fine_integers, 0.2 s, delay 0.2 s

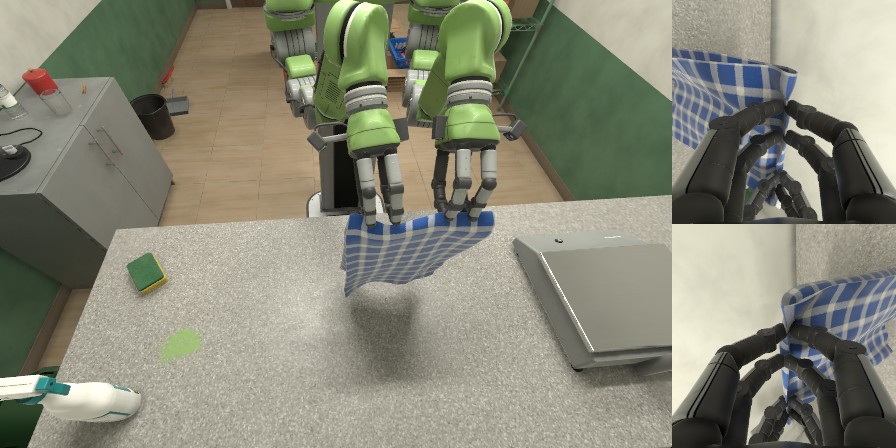R 762 -58 378, 73 10 -67, -68 4 -73, 0, tips 18 -3 146, 18 13 146, -18 5 147, -18 -5 147. L 761 59 379, 74 -9 -67, 67 4 74, 0, tips 18 7 147, 18 -8 147, -18 -9 148, -18 7 147. Camera 1028 -150 741, -58 5 -81, 8 100 0
76157,-5811,37832,-16995,16936,-6402,0,1842,-256,14645,1842,1332,14641,-1842,475,14748,-1842,-543,14742,76114,5886,37949,16930,16941,6561,0,1767,739,14682,1842,-847,14672,-1842,-909,14754,-1842,698,14709

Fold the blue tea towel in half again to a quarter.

88538,-5890,36838,-14939,14857,-8693,0,1823,1075,13941,1842,-726,13714,-1842,-1802,13504,-1842,1775,13492,88443,5941,37083,14856,14788,8703,0,1810,-811,13905,1842,1292,13613,-1842,1372,13554,-1842,-1479,13533
